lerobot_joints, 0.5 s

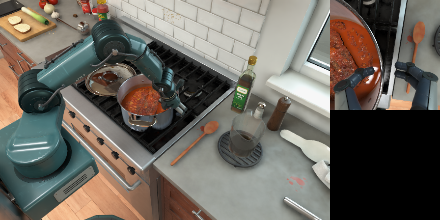R joints -51 76 55 94 35 19 23, 548 -24 127, 32 6 -95, 18 -98 0, 36, tips 0 -27 109, 10 24 109, -10 24 109. Torso joints 905. Camera 21 -489 900, 48 47 -74, 69 -72 0
{"j1.pos": -51.1, "j2.pos": 75.5, "j3.pos": 55.3, "j4.pos": 93.6, "j5.pos": 35.5, "j6.pos": 18.7, "j7.pos": 22.9, "grip.pos": 34, "thumb_x.pos": 0.0, "thumb_y.pos": -26.8, "thumb_z.pos": 108.9, "index_x.pos": 9.7, "index_y.pos": 24.1, "index_z.pos": 109.5, "middle_x.pos": -9.7, "middle_y.pos": 24.0, "middle_z.pos": 109.5, "t1.pos": 905.2}

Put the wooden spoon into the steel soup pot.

{"j1.pos": -50.3, "j2.pos": 74.7, "j3.pos": 52.7, "j4.pos": 95.2, "j5.pos": 33.8, "j6.pos": 19.5, "j7.pos": 24.7, "grip.pos": 33, "thumb_x.pos": 0.0, "thumb_y.pos": -25.3, "thumb_z.pos": 108.6, "index_x.pos": 9.7, "index_y.pos": 24.5, "index_z.pos": 109.4, "middle_x.pos": -9.7, "middle_y.pos": 24.4, "middle_z.pos": 109.4, "t1.pos": 905.3}
